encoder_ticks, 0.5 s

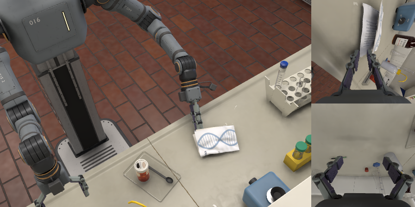R joints 44 0 82 0 -111 0, 642 -217 1066, 27 0 -96, 0 100 0, 106. L joints -7 40 105 50 -47 -99, 554 315 927, 70 -25 -67, 66 -14 74, 22. Torso joints 789. Camera 1173 -160 2029, -56 28 -78, 53 84 -8
2554,2048,2982,2046,790,2047,106,1965,2500,3241,2617,1512,923,22,789

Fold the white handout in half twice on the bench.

2554,2048,2981,2046,791,2047,106,1842,2689,3326,2663,1607,1004,22,789
